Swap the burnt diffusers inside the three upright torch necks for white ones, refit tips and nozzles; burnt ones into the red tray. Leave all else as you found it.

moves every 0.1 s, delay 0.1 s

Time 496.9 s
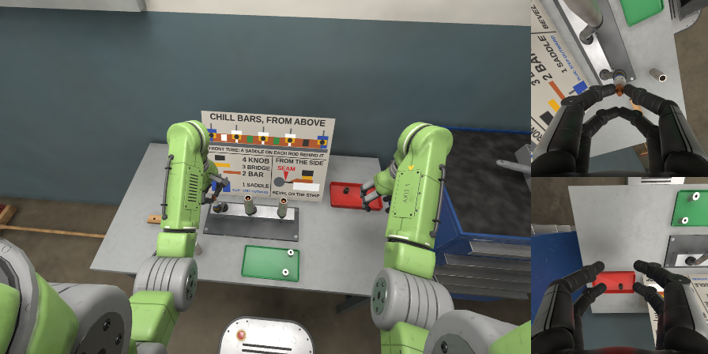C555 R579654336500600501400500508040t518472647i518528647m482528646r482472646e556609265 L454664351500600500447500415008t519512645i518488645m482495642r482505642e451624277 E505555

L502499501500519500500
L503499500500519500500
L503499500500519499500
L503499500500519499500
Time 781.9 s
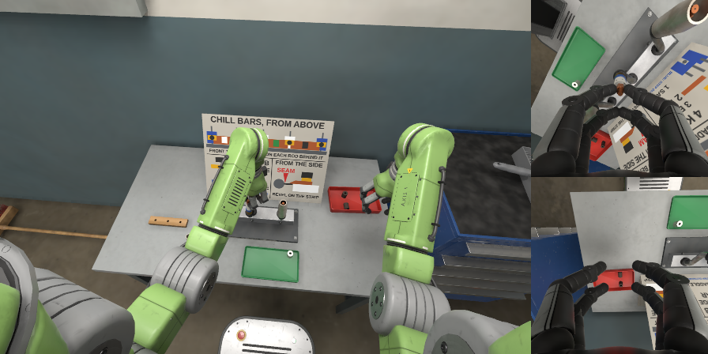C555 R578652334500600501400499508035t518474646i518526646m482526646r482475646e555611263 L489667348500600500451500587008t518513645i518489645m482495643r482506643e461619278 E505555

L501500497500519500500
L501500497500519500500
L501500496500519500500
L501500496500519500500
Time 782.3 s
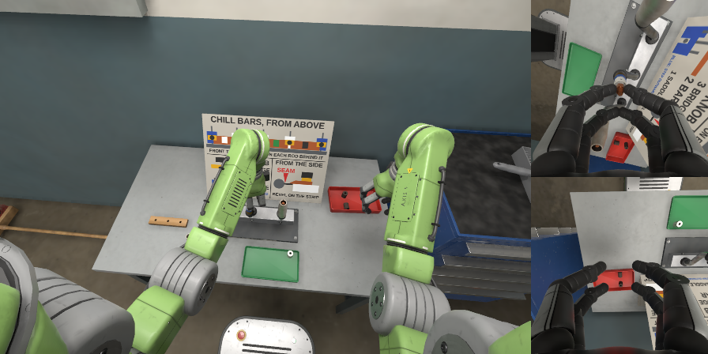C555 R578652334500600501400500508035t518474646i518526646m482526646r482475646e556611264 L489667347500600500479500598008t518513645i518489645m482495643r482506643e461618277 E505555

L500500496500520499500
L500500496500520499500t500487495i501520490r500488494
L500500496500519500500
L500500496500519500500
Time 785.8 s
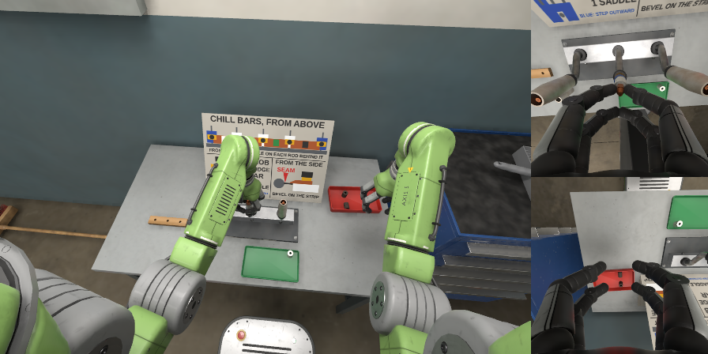C555 R578652334500600501400499508035t518474646i518526646m482526646r482475646e556611263 L484666342500600500598500480008t518513646i518489645m482495643r482506643e457613269 E505555

Lt500497499i501505498m500503499r500497499
Lt500501500i500499500m500499500r500501500
Lt500501500i500499500m500499500r500501500
Lt500502500i500499500m500498500r500502500
Lt500502500i500498500m500498500r500502500
Lt500504500i500497500m500497500r500503500
L499500499500501500500t500502500i500497500m500497500r500503500
Lt500502500i500497500m500494501r500506501
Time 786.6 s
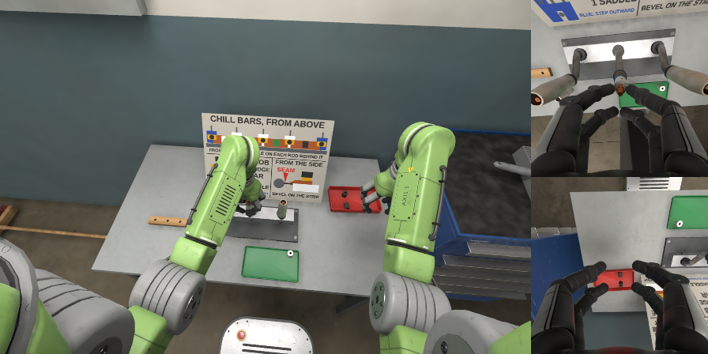C555 R578652334500600501400499508035t518474646i518526646m482526646r482475646e556611263 L484666341500600500598500480016t518517646i518485646m482491643r482509643e457613269 E505555

Li500497500m500493502r500507502
L500499499500499500500t500502501i500497501m500493503r500507503
L500499499500496500500m500494502r500505502
L501500499500491500500r500503501
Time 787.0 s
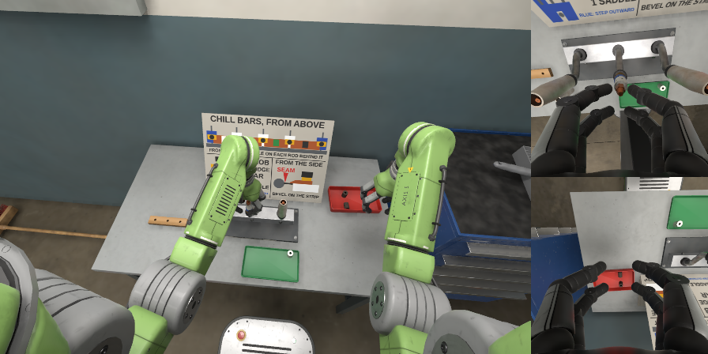C555 R578652334500600501400499508035t518474646i518526646m482526646r482475646e556611264 L484666342500600500598500480022t518519646i518482646m482484645r482516645e457613270 E505555

L502500499500486500500r500502501
L502499499500483500500
L502499499500481500500
L503500499500481500500
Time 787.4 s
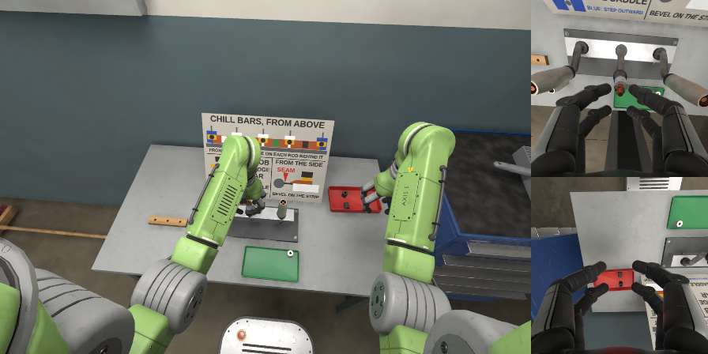C555 R578652334500600501400500508035t518474646i518526646m482526646r482475646e556611263 L484666341500600500600500499024t518520647i518481647m482481646r482520647e457614270 E505555

L503500499500481500500
L502499499500481500500
L502499500500480500500
L503499501500480500500
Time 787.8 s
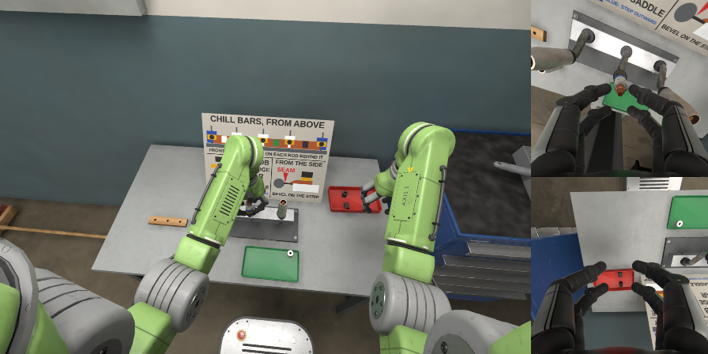C555 R578652334500600501400500508035t518474646i518526646m482526646r482475646e556611263 L486667341500600500596500528024t518520647i518481647m482480646r482520647e458615271 E505555

L502499500500481500500
L502499500500481500500
L502499500500481500500
L502500501500481500500
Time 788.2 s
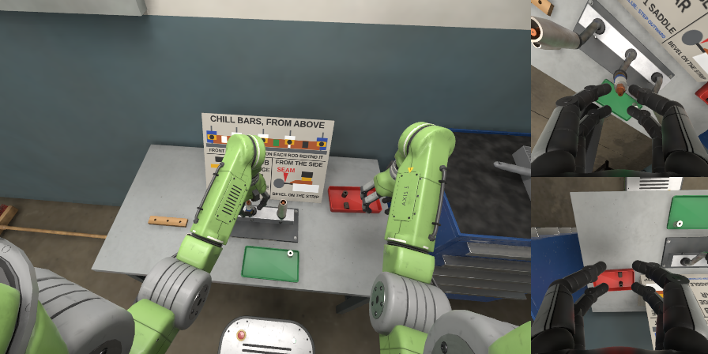C555 R578652334500600501400500508035t518474646i518526646m482526646r482475646e555611263 L487666342500600500583500555024t518520647i518481647m482480646r482520647e459616272 E505555

L501500501501481500500
L501499501501481500500
L501499501500481500500
L502500501500481500500
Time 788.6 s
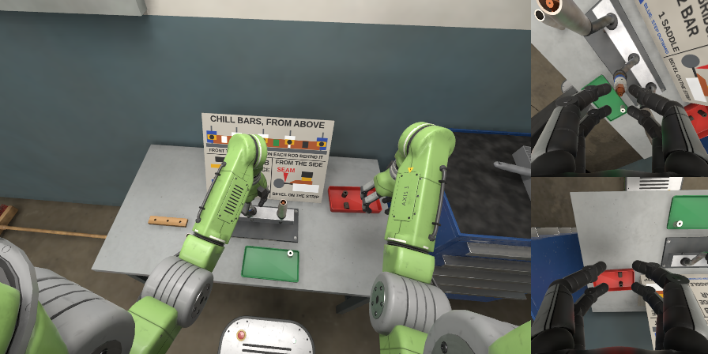C555 R578652334500600501400499508035t518474646i518526646m482526646r482475646e555611263 L488666343500600500564500577024t518520647i518481647m482480646r482520647e459618273 E505555

L502499502500481500500
L501499501500481500500
L500500501500480500500
L500500502500480500500
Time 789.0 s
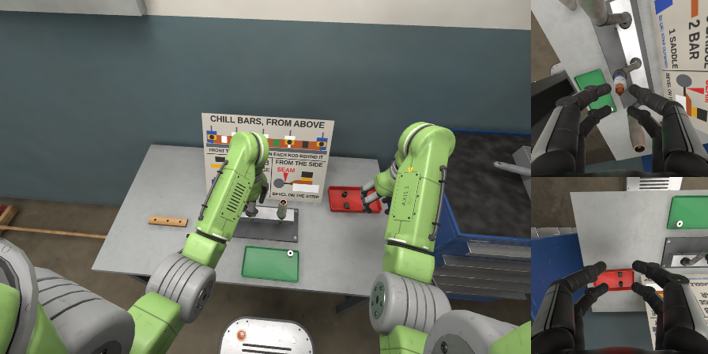C555 R578652334500600501400499508035t518474646i518526646m482526646r482475646e555611263 L489666344500600500539500592024t518520647i518481647m482480646r482520647e460619274 E505555

L500499502500481500500
L500499502500481500500
L500499502500481500500
L499500502500481500500
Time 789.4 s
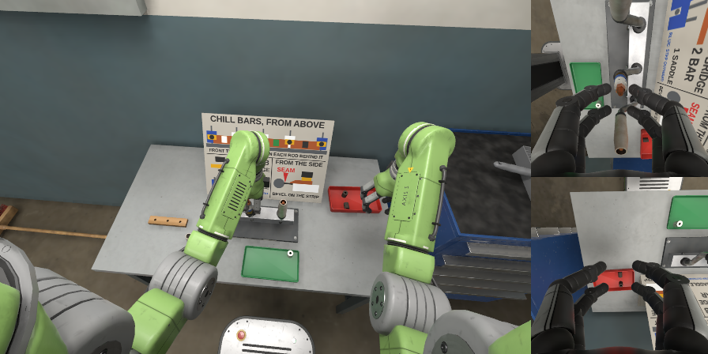C555 R578652334500600501400500508035t518474646i518526646m482526646r482475646e556611263 L489666345500600500510500600024t518520647i518481647m482480646r482520647e461620276 E505555

L499500503501481500500
L499500503500481500500
L499499502500481500500
L499499502500481500500
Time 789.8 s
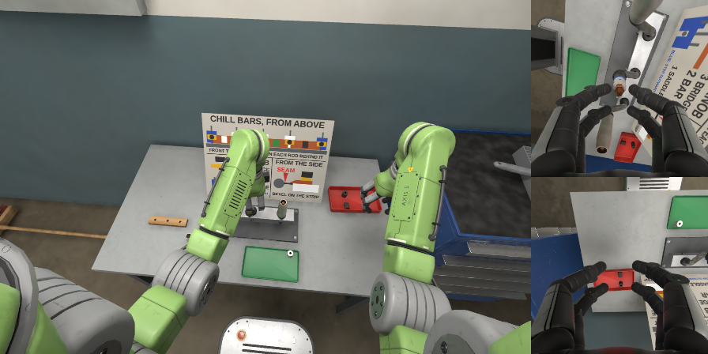C555 R578652334500600501400499508035t518474646i518526646m482526646r482475646e555611263 L489667347500600500481500598024t518520647i518481647m482480646r482520647e461621277 E505555

L499500502500481500500
L498500502500481500500
L498499502501481500500
L498499501501480500500
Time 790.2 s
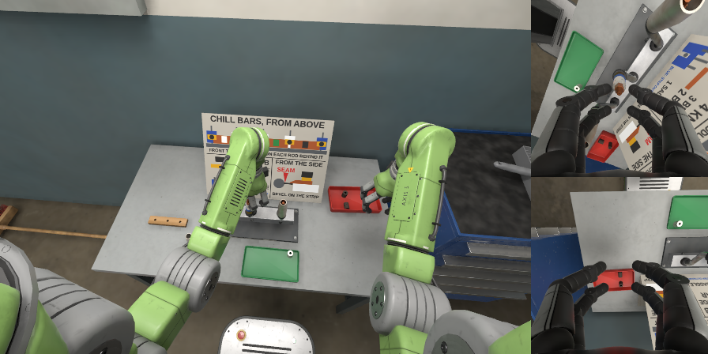C555 R578652334500600501400499508035t518474646i518526646m482526646r482475646e555611263 L489666348500600499453500588024t518520647i518481647m482480646r482520647e461622279 E505555

L498499501500480500500
L497499502500481500500
L497500501500481500500
L498500501500481499500
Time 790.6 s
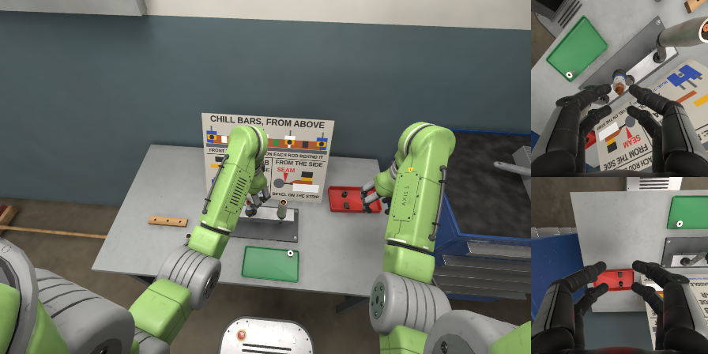C555 R578652334500600501400499508035t518474646i518526646m482526646r482475646e555611263 L488666349500600500429500570024t518520647i518481647m482480646r482520647e461624280 E505555

L498499501500481500500
L497499501500481500500
L497500500500481500500
L496499500500481500500
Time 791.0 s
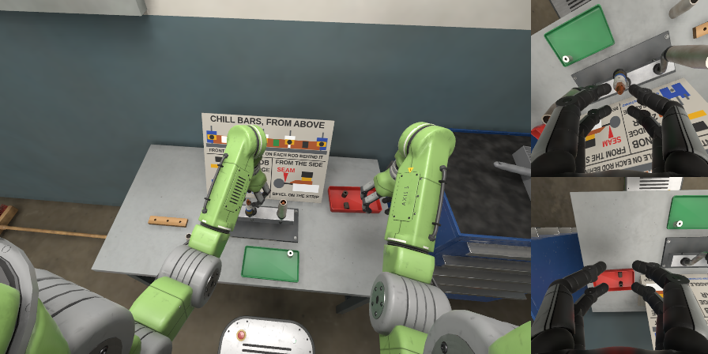C555 R578652334500600501400499508035t518474646i518526646m482526646r482475646e555611263 L487666350500600500412500547024t518520647i518481647m482480646r482520647e461625280 E505555

L496499500500481500500
L497500500500481500500
L496500499500481500500
L496500499500481500500
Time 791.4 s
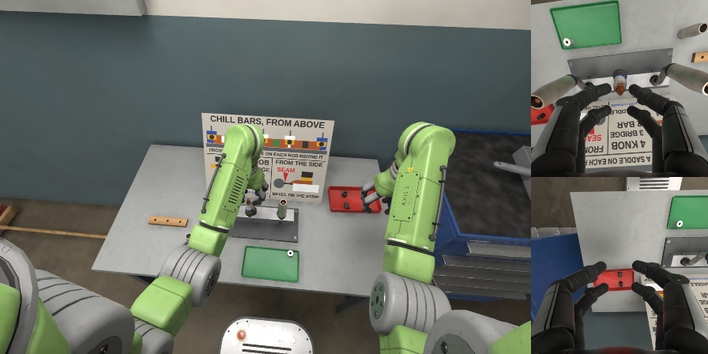C555 R578652334500600501400499508035t518474646i518526646m482526646r482475646e555611263 L486666351500600500402500519024t518520647i518481647m482480646r482520647e461626281 E505555

L496499499500481500500
L497500499500481500500
L497500499501481500500
L496500499500481500500
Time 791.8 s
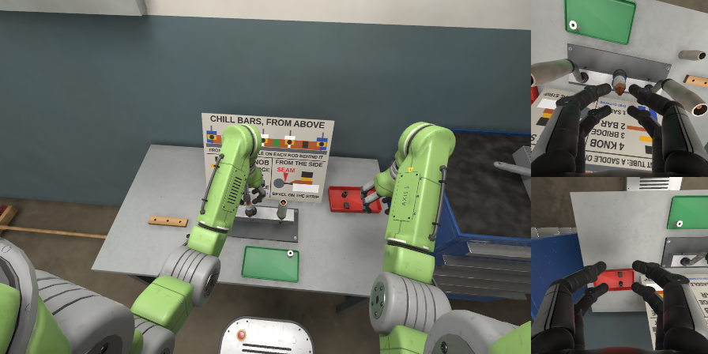C555 R578652334500600501400499508035t518474646i518526646m482526646r482475646e555611263 L485667351500600500401500490024t518520647i518481647m482480646r482520647e461627281 E505555

L496499498500480500500
L496499498500480500500
L497500498500481500500
L497500498500481500500
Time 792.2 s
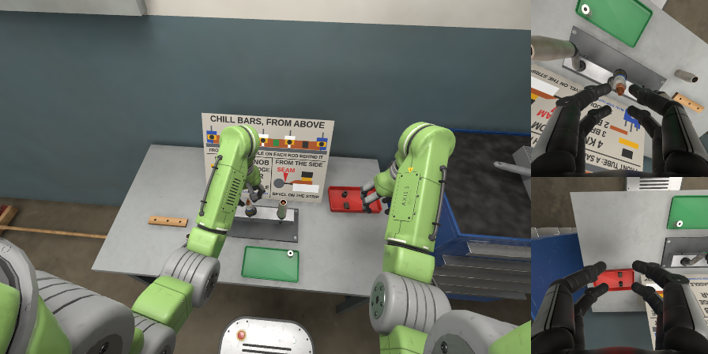C555 R578652334500600501400499508035t518474646i518526646m482526646r482475646e555611263 L483667351500600500408500460024t518520647i518481647m482480646r482520647e460629281 E505555

L497499497500481500500
L497498497500481500500
L497499497500481500500
L497499497500481500500
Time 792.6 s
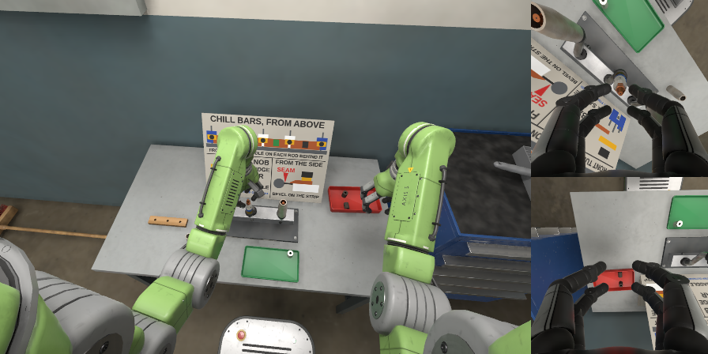C555 R578652334500600501400499508035t518474646i518526646m482526646r482475646e555611263 L482667350500600500423500436024t518520647i518481647m482480646r482520647e460630280 E505555

L498499497500481500500
L498499497500481500500
L498500497500481500500
L498500496500480500500
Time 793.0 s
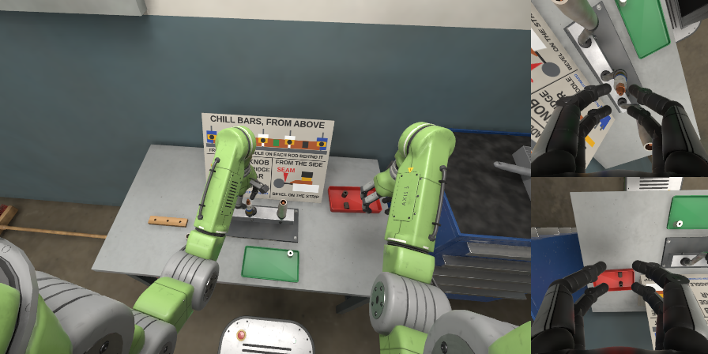C555 R578652334500600501400499508035t518474646i518526646m482526646r482475646e556611263 L481667349500600500445500416024t518520647i518481647m482480646r482520647e459631280 E505555

L498500496500480500500
L498499496500481500500
L498499496500481500500
L499500495500481500500
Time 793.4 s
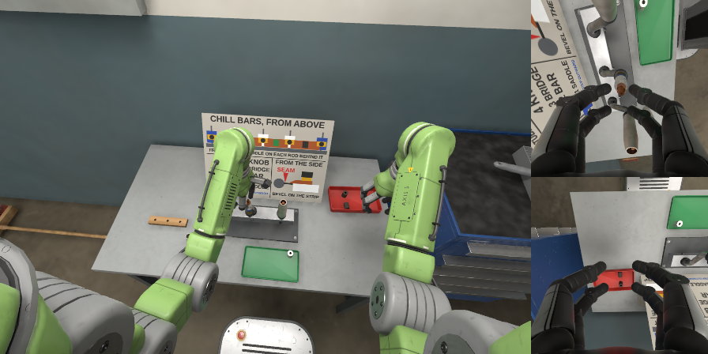C555 R578652334500600501400499508035t518474646i518526646m482526646r482475646e555611263 L480667348500600500473500404024t518520647i518481647m482480646r482520647e459632279 E505555

L500499496500481500500
L499499496500481500500
L499500495500481500500
L500500496500481500500
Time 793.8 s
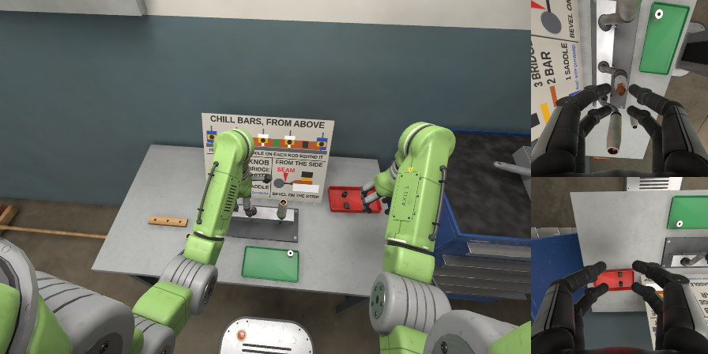C555 R578652334500600501400499508035t518474646i518526646m482526646r482475646e556611263 L480667346500600500502500400024t518520647i518481647m482480646r482520647e459632277 E505555

L500499496500481500500
L500499496500481500500
L500500497500485500500
L500499498500490500500
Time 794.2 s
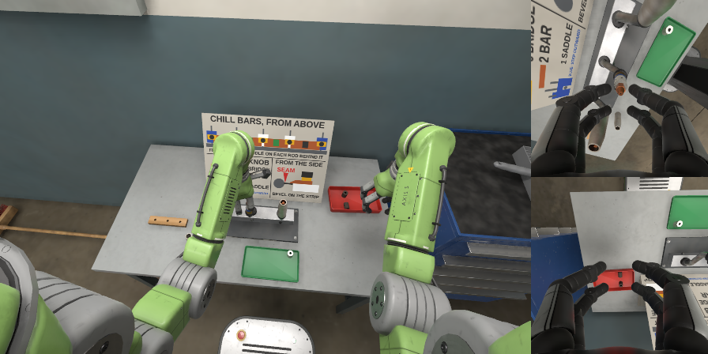C555 R578652334500600501400499508035t518474646i518526646m482526646r482475646e556611263 L480667345500600500531500405024t518520647i518481647m482480646r482520647e458632276 E505555

L500499498500495500500
hold
hold
hold
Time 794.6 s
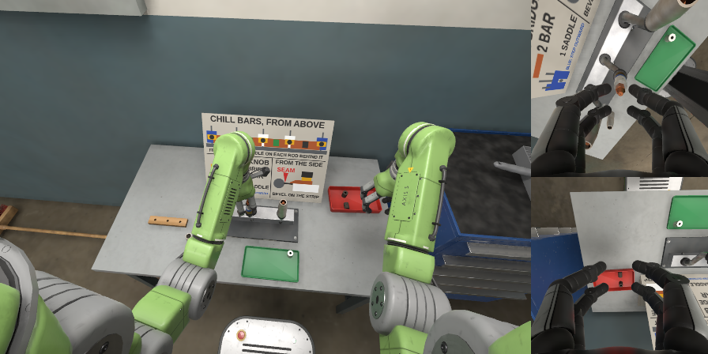C555 R578652334500600501400499508035t518474646i518526646m482526646r482475646e556611263 L480667344500600500540500408024t518520647i518481647m482480646r482520647e458632276 E505555

Lt500496500i500503500m500502501r500497500
Lt500495498i500506498m500505499r500494498
Lt500484494i500521491m500521492r500478491
Lt500498499i500503499m500503499r500497499
Lt500489496i500515494m500514494r500486494
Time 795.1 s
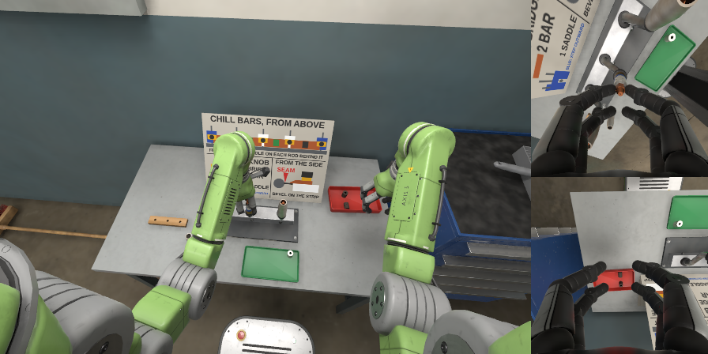C555 R578652334500600501400499508035t518474646i518526646m482526646r482475646e556611263 L480667344500600500540500408010t518513645i518488644m482492643r482507642e458632276 E505555

Lt500477488i500531482m500525485r500476485
Lt500469481i500540471m500535474r500465474
Li500539472m500532476r500468476
Lt501469481i500540472m500533476r500467476
hold
Lt501474486i500535479m500528483r500473483
Lt500475486i500533479m500527483r500475484
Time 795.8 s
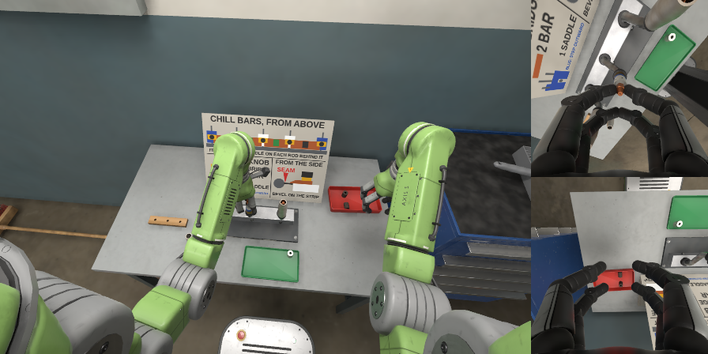C555 R578652334500600501400500508035t518474646i518526646m482526646r482475646e556611264 L480667344500600500540500408008t519512645i518489644m482495642r482505642e458632276 E505555

Lt500480491i500527486m500520489r500481490
Lt500485493i500521490m500514493r500486493
Lt500484493
Lt500480490i500526486m500519489r500481489
Li500527486m500520488
Lt500479489i500528484m500521487r500479487
L499499500500503500500t500478489i500529484m500522487
Re500501501 L499499501500508500500t500477488i500529483m500523486r500478486e500495500
L499499502501514500500t500476487i500532481m500525484r500475485
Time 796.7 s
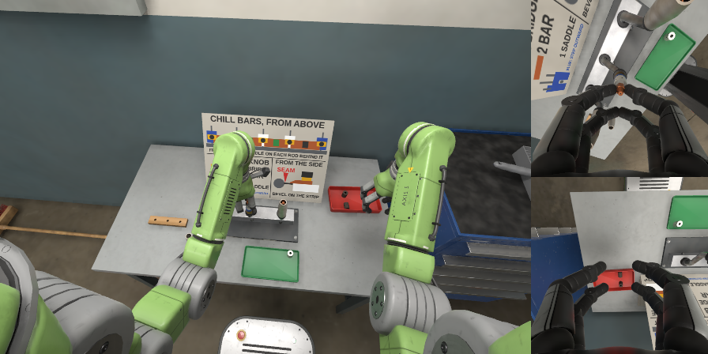C555 R578652334500600501400499508035t518474646i518526646m482526646r482475646e556611264 L480667345500600500536500407008t518513645i518489644m482495642r482505642e458632276 E505555

L499499502501518500500t500472484i500535477m500529480r500472481
L499499502500519500500t500470481i500539473m500532476r500468477
L499499502500519500500t500469480i500540471m500534474r500467475
L499499502500519500500
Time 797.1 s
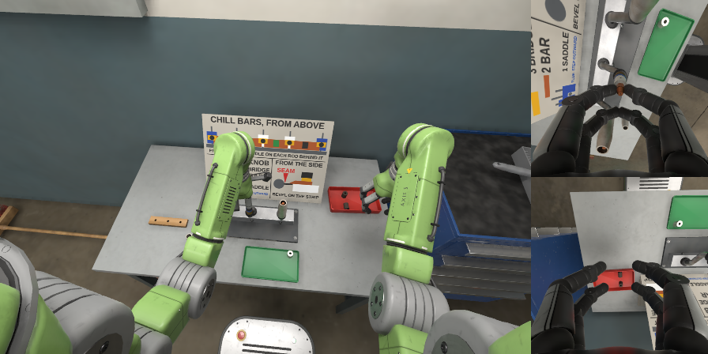C555 R578653334500600501400499508035t518474646i518526646m482526646r482475646e556612264 L480668346500600500510500401007t518512645i518489644m482495642r482504642e458631276 E505555

L500498503500519500500m500534475
L501498503500520500500
L501498503501520499500
L501498503501519499500
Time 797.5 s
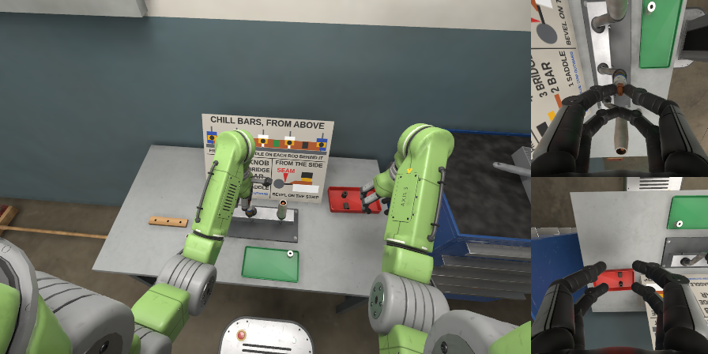C555 R578652334500600501400499508035t518474646i518526646m482526646r482475646e556612264 L480668347499600500480500402007t518512645i518489644m482495642r482504642e459630277 E505555

L501498503500519500500
L502499503500519500500
L502499503500519500500
L502498502500519499500
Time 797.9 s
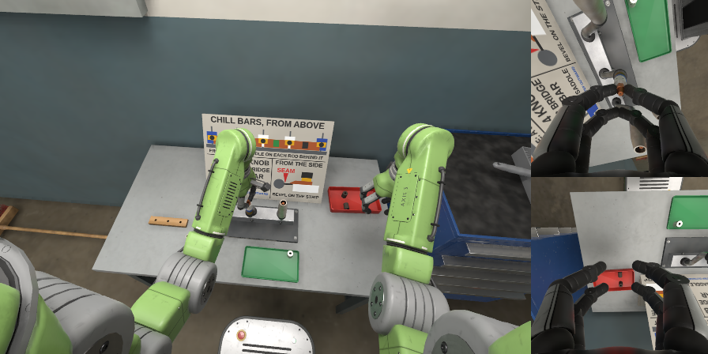C555 R578652334500600501400500508035t518474646i518526646m482526646r482475646e556612264 L481668349500600500453500412007t519512645i518489644m482495642r482504642e459629278 E505555

L502498502501519499500
L503498502501519500500
L503498501500519500500
L503498501500519500500
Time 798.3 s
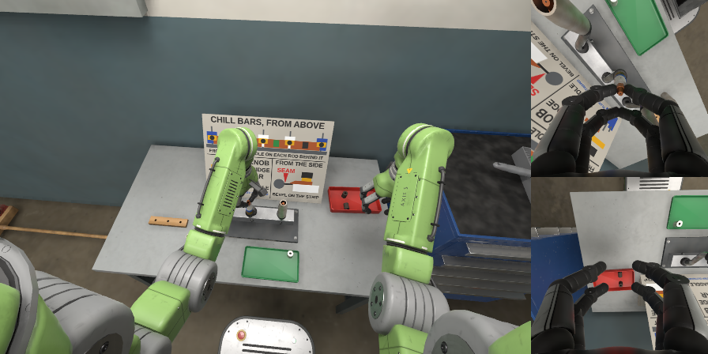C555 R578652334500600501400500508035t518474646i518526646m482526646r482475646e556612264 L482668350500600500429500429007t519512645i518489644m482495642r482504642e459627279 E505555

L503498501500519500500
L503498501500519500500
L503498501500519499500
L503498501500519499500
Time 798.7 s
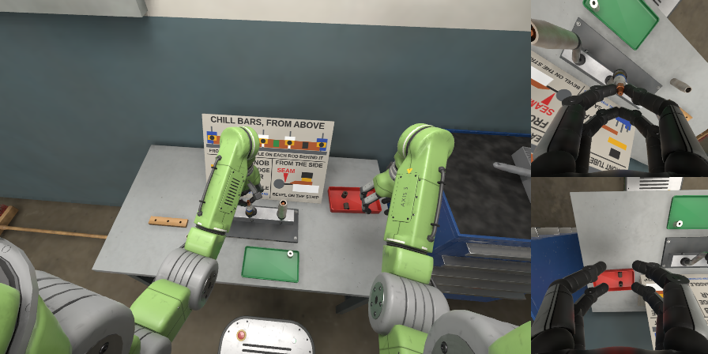C555 R578652334500600501400500508035t518474646i518526646m482526646r482475646e556612263 L483668350500600500412500453007t519512645i518489644m482495642r482504642e460626279 E505555

L503498500500519500500
L503498500500519500500
L504499500500519500500
L504499500500520500500
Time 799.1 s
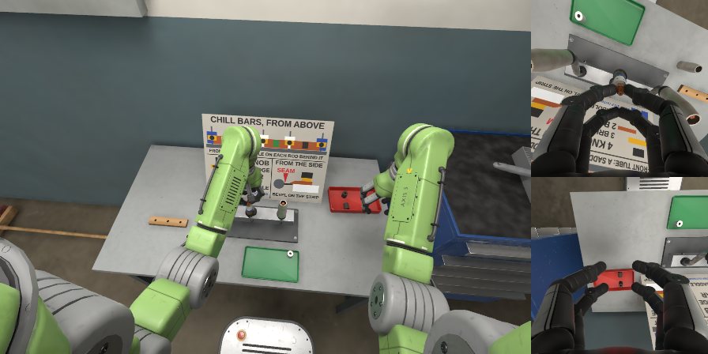C555 R578653334500600501400500508035t518474646i518526646m482526646r482475646e556612263 L484668351500600500402500481007t519512645i518489644m482495642r482504642e460625280 E505555

L503498500500520499500
L503499500500519499500i501540471
L504499499500519500500i501540471
L504498499500519500500i501540471
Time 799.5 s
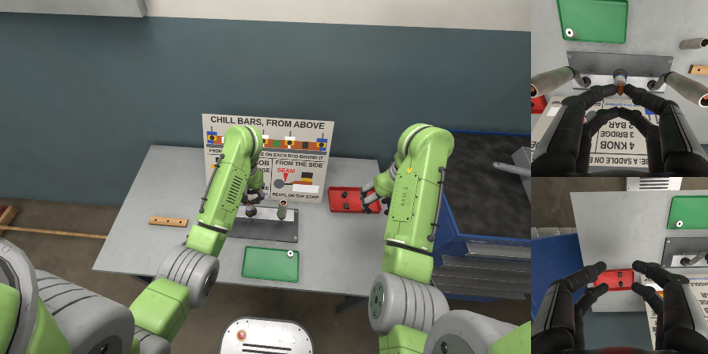C555 R578652334500600501400500508035t518474646i518526646m482526646r482475646e556612264 L486668351500600500401500511007t519512645i518489644m482495642r482504642e461624280 E505555

L503498498500519500500i501540471
L503498498500519500500i502540471
L503498498500519500500i502540471
L503498498500519500500i502540471
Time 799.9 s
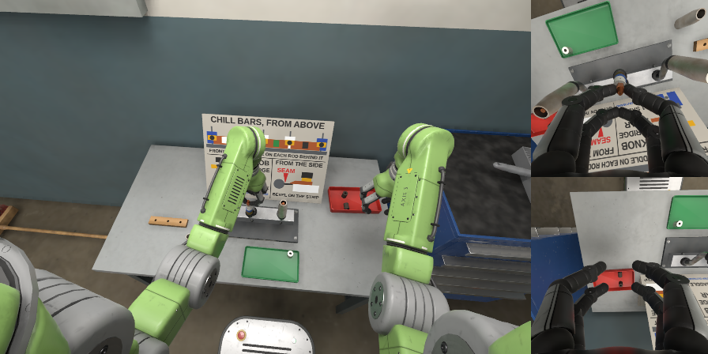C555 R578653334500600501400500508035t518474646i518526646m482526646r482475646e556612263 L487668350500600500408500539007t519512645i518489644m482495642r482504642e461623280 E505555

L503498498500519500500i502540471
L503498498500519500500i502540471
L503499497500520500500i502540471
L503499497500520500500i502540471
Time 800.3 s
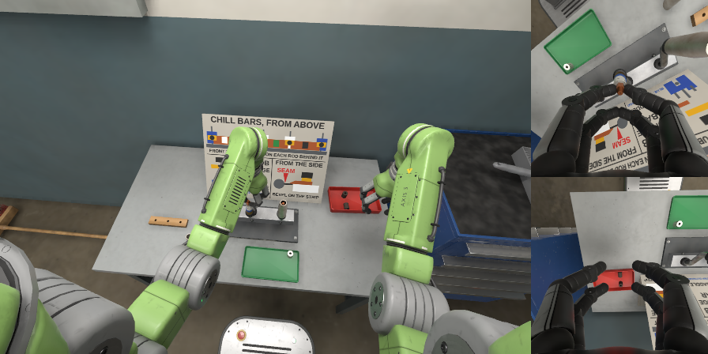C555 R578652334500600501400500508035t518474646i518526646m482526646r482475646e556612263 L489668350500600500423500564007t519512645i518489644m482495642r482504642e461622279 E505555

L503499497500519500500i502540471
L502499497500519500500i502540471
L502499497500519500500i502540471
L502499497500519500500i502540471
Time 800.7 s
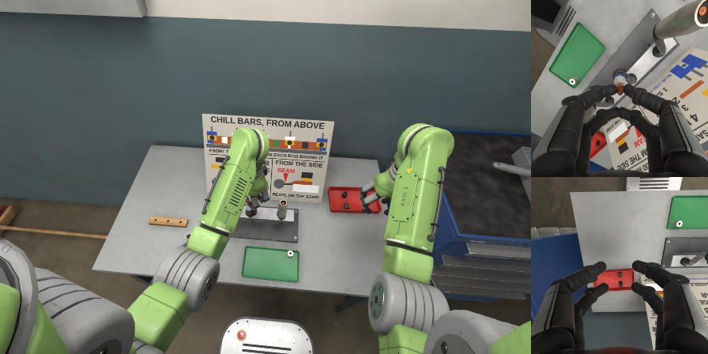C555 R578652334500600501400500508035t518474646i518526646m482526646r482475646e556612264 L489668349500600500446500584007t519512645i518489644m482495642r482504642e461621278 E505555

L501499496500520500500i502541471
L501499496500520500500i502540471
L501499496500519500500i502541471
L501499496500519500500t499470481i502541471
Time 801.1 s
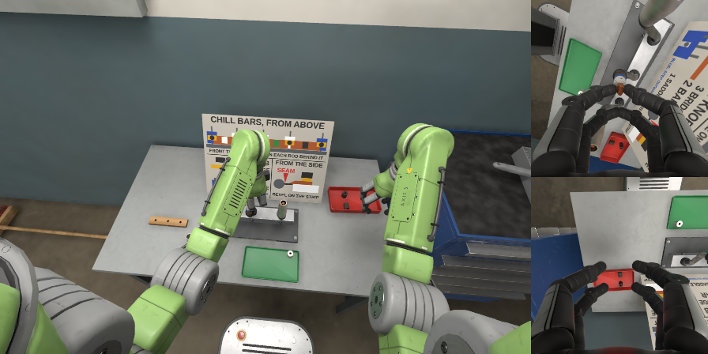C555 R578653334500600501400500508035t518474646i518526646m482526646r482475646e556612264 L490668347500600500473500596007t519512645i518489644m482495642r482504642e461620277 E505555

L500499496500519500500i502541471
L500499496500520500500i502541470
L501499496500520500500i502541470
L500499496500519500500i502541470
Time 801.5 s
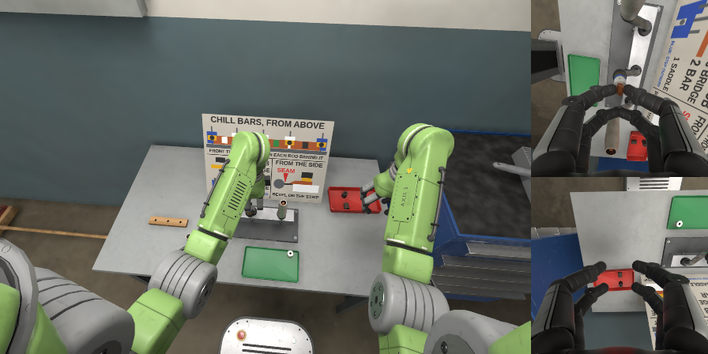C555 R578652334500600501400500508035t518474646i518526646m482526646r482475646e556612264 L490668346500600500502500600007t518512645i518489644m482495642r482504642e461619276 E505555

L500499496500519500500i503541470
L500499496500516500500i503541470
L500499497500511500500i503541470
L500499498500506500500i503541470
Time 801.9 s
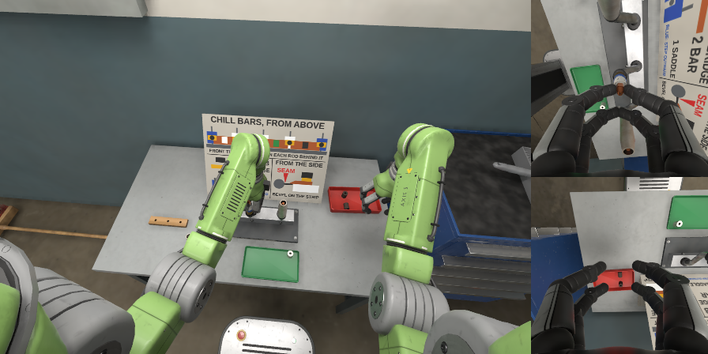C555 R578653334500600501400500508035t518474646i518526646m482526646r482475646e556612264 L490668344500600500527500596007t518512645i518489644m482495642r482504642e460618274 E505555

Li503541470
Li503541470
L500499499i503541470
Li503541470
Li503541470
Li503541470
Li503541470
Li503541470
L500499499500502500500i503541470
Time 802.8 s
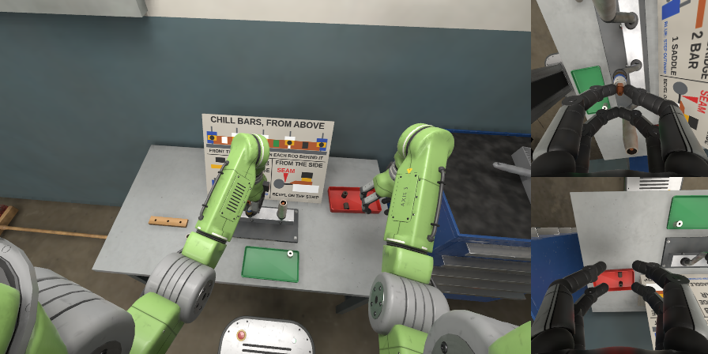C555 R578652334500600501400500508035t518474646i518526646m482526646r482475646e556612264 L490668344500600500530500595007t518512645i518489644m482495642r482504642e460618274 E505555

L500499499500504500500i503541470
L500500498500505500500i503541470
L500500498500506500500i503541470
L500500498500507500500i503541470
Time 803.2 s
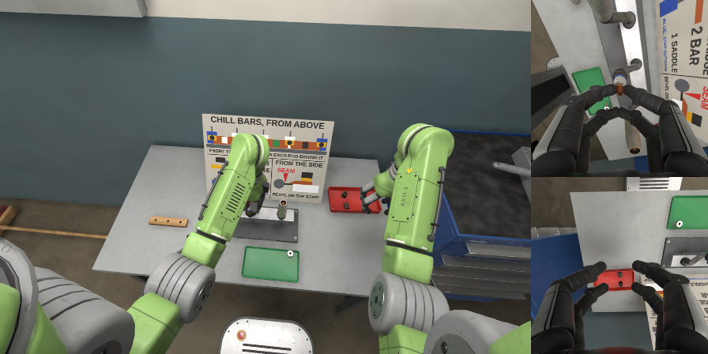C555 R578652334500600501400500508035t518474646i518526646m482526646r482475646e556612264 L490668344500600500536500593007t518512645i518489644m482495642r482504642e460618274 E505555

L500500498500507500500i503541470
L500500498500507500500i503541470
L499500498500507500500i503541470
L499500498500507500500i503541470
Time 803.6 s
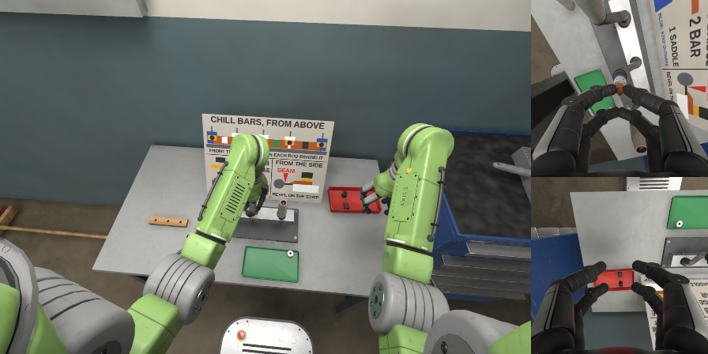C555 R578652334500600501400500508035t518474646i518526646m482526646r482475646e556612264 L489668344500600500545500589007t518512645i518489644m482495642r482504642e460617274 E505555

L500500498500507500500i503541470
L500500498500507500500i503541470
L500500498500507500500i503541470
L500500498500507500500i503541470
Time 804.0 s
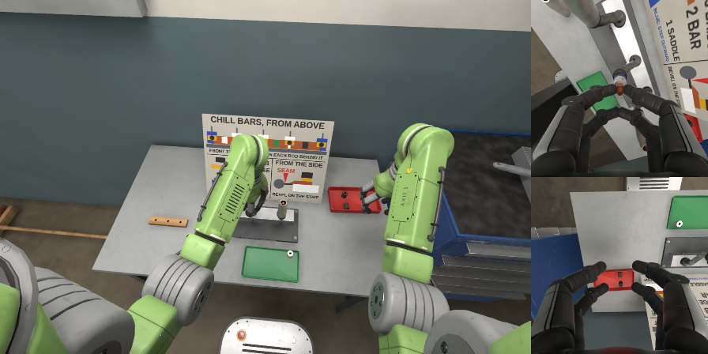C555 R578652334500600501400500508035t518474646i518526646m482526646r482475646e556612264 L489668343500600500554500584007t519512645i518489644m482495642r482504642e460617273 E505555

L499500498500507500500i503541470
L499500498500507500500i503541470
L499500498500507500500i503541470
L499500498500505500500i503541470
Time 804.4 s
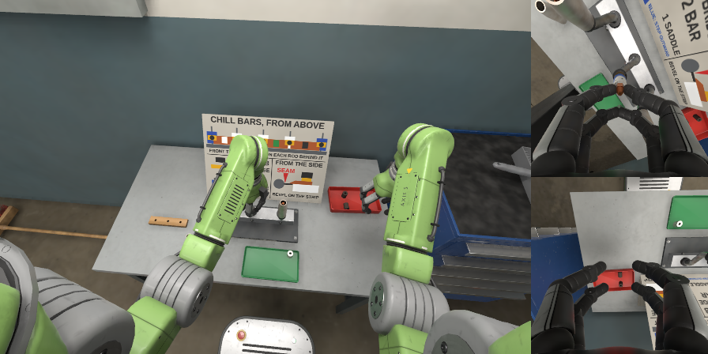C555 R578653334500600501400499508035t518474646i518526646m482526646r482475646e556612264 L489668343500600500562500578007t519512645i518489644m482495642r482504642e459616272 E505555

L499500499500503500500i503541470
L499500499500503500500i503541470
L499499499500503500500i503541470
L499499499500503500500i503541470
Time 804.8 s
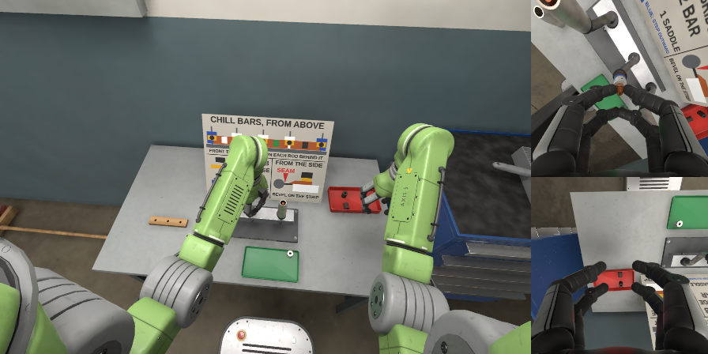C555 R578653334500600501400499508035t518474646i518526646m482526646r482475646e556612264 L488668343500600500566500575007t519512645i518489644m482495642r482504642e459616272 E505555

L499499499500503500500i503541470
L499499499500503500500i503541470
L499499499500503500500i503541470
Li503541470
